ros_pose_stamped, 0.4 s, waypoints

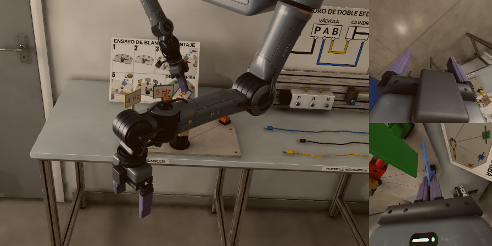R -162 -364 123, -22 31 -92, -83 -56 1, 8. L 519 183 242, 0 0 -100, 0 -100 0, 94. Base. Camera 949 779 925, -60 -61 -53, -74 67 7
right_pose: {position: {x: -0.1616, y: -0.3642, z: 0.1233}, orientation: {x: -0.866, y: 0.461, z: 0.175, w: 0.086}}
right_gripper: {position: 0.0084}
left_pose: {position: {x: 0.5188, y: 0.1832, z: 0.2420}, orientation: {x: 1.000, y: 0.000, z: 0.000, w: 0.000}}
left_gripper: {position: 0.0940}
base: {forward: 0.0000, left: 0.0000, turn_left: 0.000}

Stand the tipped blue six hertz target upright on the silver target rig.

right_pose: {position: {x: -0.1829, y: -0.3317, z: 0.1669}, orientation: {x: -0.881, y: 0.473, z: -0.019, w: -0.010}}
right_gripper: {position: 0.0004}
left_pose: {position: {x: 0.5186, y: 0.1832, z: 0.2419}, orientation: {x: 1.000, y: 0.000, z: 0.000, w: 0.000}}
base: {forward: -0.0002, left: -0.0001, turn_left: 0.000}
